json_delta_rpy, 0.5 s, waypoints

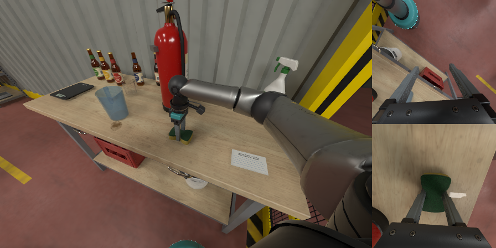R 453 -154 19, 0 0 -100, -71 71 0, 40. L 419 350 240, 0 0 -100, 0 100 0, 80. Camera 87 -31 424, 69 -28 -66, -38 -93 0

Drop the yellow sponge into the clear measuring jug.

{"right": {"position": {"x": 15.8, "y": -17.2, "z": -2.0}, "rotation": {"roll": -0.2, "pitch": -0.1, "yaw": -0.1}, "grip": 0.48}, "left": {"position": {"x": 0.3, "y": -0.2, "z": -0.1}}}
